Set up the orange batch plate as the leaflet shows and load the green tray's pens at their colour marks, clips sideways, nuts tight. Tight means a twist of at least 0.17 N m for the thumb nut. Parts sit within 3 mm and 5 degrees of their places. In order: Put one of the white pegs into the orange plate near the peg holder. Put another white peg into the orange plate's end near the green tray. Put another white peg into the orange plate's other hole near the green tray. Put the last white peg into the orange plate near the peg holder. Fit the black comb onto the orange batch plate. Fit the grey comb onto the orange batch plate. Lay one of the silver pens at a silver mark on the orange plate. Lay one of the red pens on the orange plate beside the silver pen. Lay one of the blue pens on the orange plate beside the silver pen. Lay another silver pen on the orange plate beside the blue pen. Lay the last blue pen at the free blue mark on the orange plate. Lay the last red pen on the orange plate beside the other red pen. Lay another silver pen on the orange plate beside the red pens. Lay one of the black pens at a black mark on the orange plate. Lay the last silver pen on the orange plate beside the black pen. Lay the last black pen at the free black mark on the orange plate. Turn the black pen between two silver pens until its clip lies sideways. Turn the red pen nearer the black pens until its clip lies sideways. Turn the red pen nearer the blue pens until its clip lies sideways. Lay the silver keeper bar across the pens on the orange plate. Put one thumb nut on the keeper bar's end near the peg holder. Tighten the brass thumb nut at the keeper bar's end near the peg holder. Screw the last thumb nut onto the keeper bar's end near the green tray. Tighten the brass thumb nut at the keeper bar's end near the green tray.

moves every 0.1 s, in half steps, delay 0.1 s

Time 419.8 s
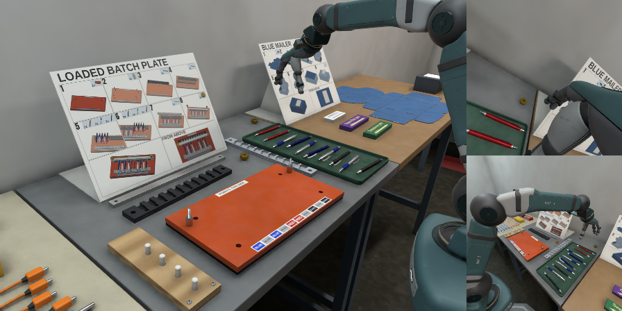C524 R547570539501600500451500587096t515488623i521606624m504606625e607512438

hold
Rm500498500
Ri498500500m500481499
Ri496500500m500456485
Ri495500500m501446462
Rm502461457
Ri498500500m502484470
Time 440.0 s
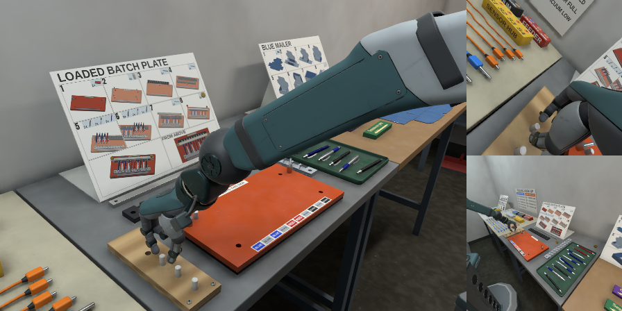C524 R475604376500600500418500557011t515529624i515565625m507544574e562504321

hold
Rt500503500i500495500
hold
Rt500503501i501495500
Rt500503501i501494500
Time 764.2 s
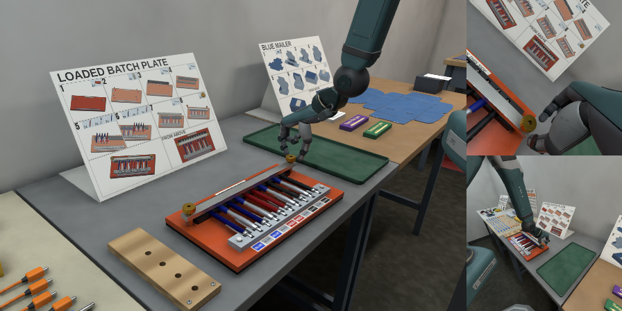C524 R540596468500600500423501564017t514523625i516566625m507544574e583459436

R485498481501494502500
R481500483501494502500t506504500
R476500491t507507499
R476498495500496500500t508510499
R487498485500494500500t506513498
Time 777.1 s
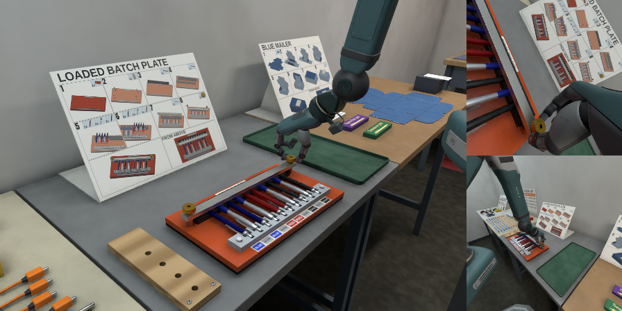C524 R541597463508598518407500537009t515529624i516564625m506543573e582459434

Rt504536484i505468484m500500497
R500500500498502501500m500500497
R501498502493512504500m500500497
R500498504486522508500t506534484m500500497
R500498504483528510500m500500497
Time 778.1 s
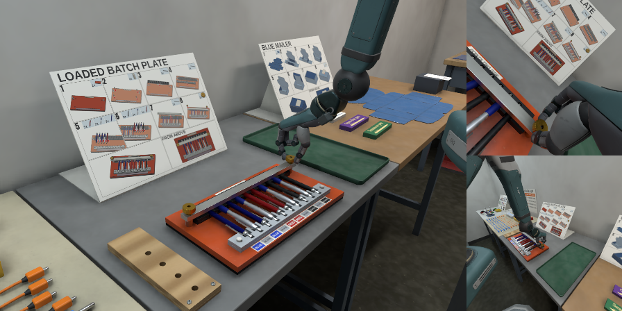C524 R540597463497600496425500567007t512531624i516563624m506543565e583459436

R505500504487528514500
R505500504487528514500
R505500504488528516500
R506500503487528517500
R506500503488528519500
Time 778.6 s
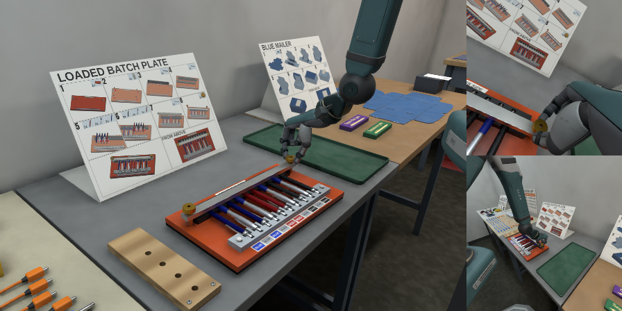C524 R541597463480597487445500584007t510532623i516563624m506544563e583460437

R506502503489526518500t514534484m500501500
R506500503494516510500
hold
Rt517533484
hold
Rt513525490i503476490
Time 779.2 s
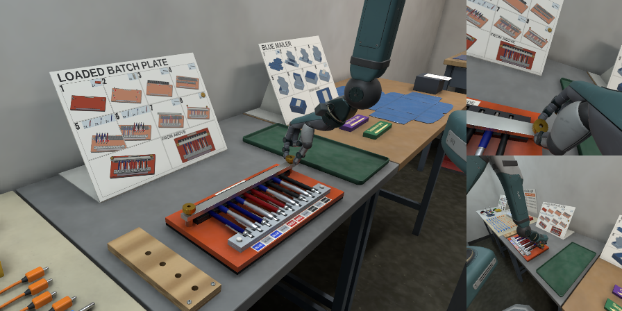C524 R541597463471595485455500589007t509533623i516563625m506545563e582461438

Rt505509498i501491498
Rt500499500i501501500
Rt500497500i501503500
Rt500495500i500504500
Rt504492501i499506500m500499505
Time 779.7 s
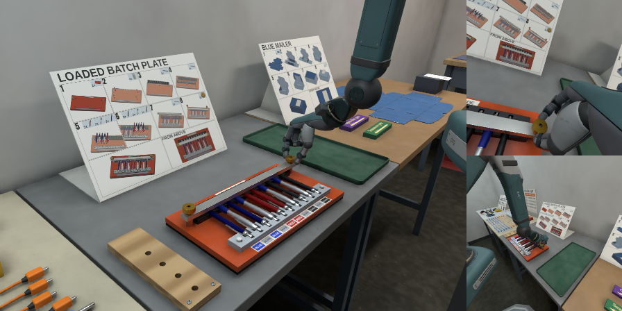C524 R541597463471595485455500589011t508530623i516566625m506545563e582461438

Rt505494501m500500506
Rt505497501i499501500m500500506
R500496500m500500505
R502474499t502500500m500499505
R502452496500496496500t501493500i500507500
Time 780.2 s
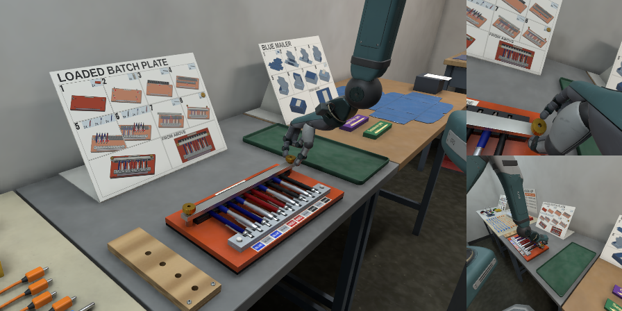C524 R541594463471595485455500590019t514523624i515570625m506544572e584459437

R510448490499490487500t501481500i500519500
R519454485499482478500m500500501
R521460481496478472500
R523462480496478472500i500503500
R523464480494476473500
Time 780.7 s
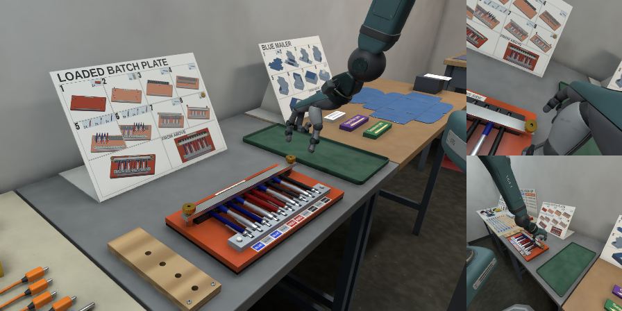C524 R546583460489598481445510583046t515505624i515589625m506544574e597447426

R521466481494476473500
R520466479495474475500
R520466479493474476500
R520468482493476479500
R518472483494480481500
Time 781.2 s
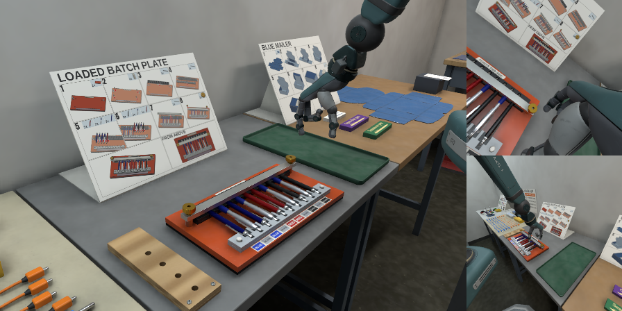C524 R554573454519596477431529566047t515504624i515589625m506544574e606442418

R514478488494484485500
R511484491496488489500
R506492494496492493500
hold
hold
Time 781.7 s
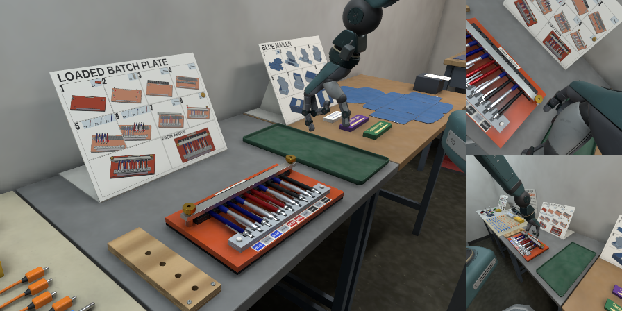C524 R557569452529593477427538558047t515504624i515589625m506544574e609441416

hold
hold
hold
hold
hold
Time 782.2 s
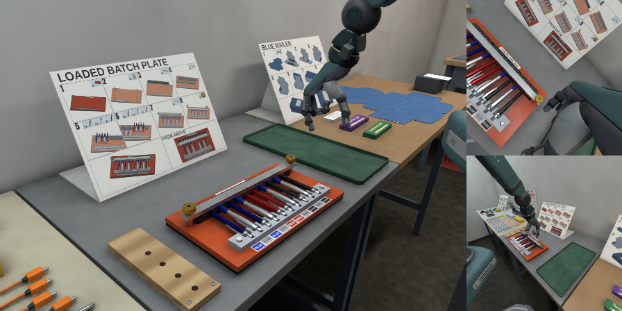C524 R557569452530593476428538558047t515504624i515589625m506544574e608441416

hold
hold
hold
hold
hold
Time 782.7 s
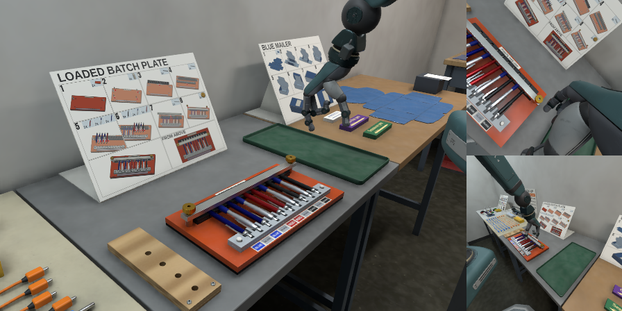C524 R557569452529593476428538558047t515504624i515589625m506544574e608442416

done
